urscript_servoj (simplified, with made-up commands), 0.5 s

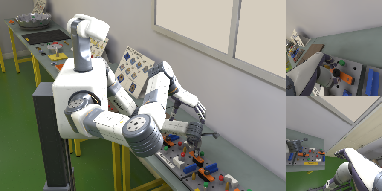R joints 108 50 -81 129 -103 93 -103, 460 -150 454, 0 0 -100, 100 0 0, 96, tips 15 -12 123, 21 106 124, 4 106 125, -13 107 122, -28 104 102. L joints 31 3 -34 74 -18 -110 103, 568 167 66, 1 1 -100, -17 -98 -1, 36, tips 15 -21 125, 23 -72 126, 6 -73 126, -10 -40 66, -21 -39 60. Torso joints 889. Base. Camera 295 -1302 1126, 0 90 -44, 100 0 -1
right: servoj([1.8843, 0.8715, -1.4179, 2.2428, -1.8018, 1.6220, -1.7921])
right: rq_move(0)
right: set_thumb([0.015, -0.012, 0.123])
right: set_index([0.021, 0.106, 0.124])
right: set_middle([0.004, 0.106, 0.125])
right: set_ring([-0.013, 0.107, 0.122])
right: set_little([-0.028, 0.104, 0.102])
left: servoj([0.5431, 0.0514, -0.6004, 1.2964, -0.3091, -1.9223, 1.7976])
left: rq_move(158)
left: set_thumb([0.015, -0.021, 0.125])
left: set_index([0.023, -0.072, 0.126])
left: set_middle([0.006, -0.073, 0.126])
left: set_ring([-0.010, -0.040, 0.066])
left: set_little([-0.021, -0.039, 0.060])
set_torso([0.889])
set_base([0.000, 0.000, 0.0000])

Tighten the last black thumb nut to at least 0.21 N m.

right: servoj([1.8870, 0.8670, -1.4163, 2.2405, -1.7985, 1.6246, -1.7906])
left: servoj([0.6065, -0.1262, -0.3611, 1.0691, -0.4906, -2.0177, 2.0021])
left: rq_move(202)
left: set_thumb([0.015, -0.030, 0.125])
left: set_index([0.023, -0.063, 0.126])
left: set_middle([0.007, -0.063, 0.126])
left: set_little([-0.022, -0.039, 0.059])
set_torso([0.887])
set_base([0.000, 0.000, -0.0001])
